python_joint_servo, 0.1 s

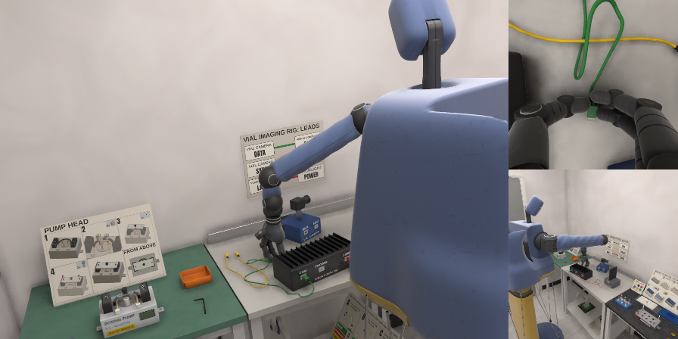R joints 86 21 -111 93 -66 -12 165, 785 -40 8, 13 -1 -99, 99 -6 13, 4, tips 0 -16 158, 15 5 159, -15 16 160. Torso joints 826. Base. Camera -505 833 860, 81 -52 -29, -56 -82 -11
arm.servo_j([1.505, 0.372, -1.944, 1.626, -1.143, -0.217, 2.878])
arm.gripper.move(0.004)
arm.move_thumb(0.000, -0.016, 0.158)
arm.move_index(0.015, 0.005, 0.159)
arm.move_middle(-0.015, 0.016, 0.160)
torso.move(0.826)
base.move(0.000, 0.000, 0.000)

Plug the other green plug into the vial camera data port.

arm.servo_j([1.531, 0.378, -1.934, 1.649, -1.165, -0.202, 2.894])
arm.gripper.move(0.000)
arm.move_thumb(0.000, -0.003, 0.151)
arm.move_index(0.015, -0.004, 0.154)
arm.move_middle(-0.015, 0.005, 0.155)
torso.move(0.827)
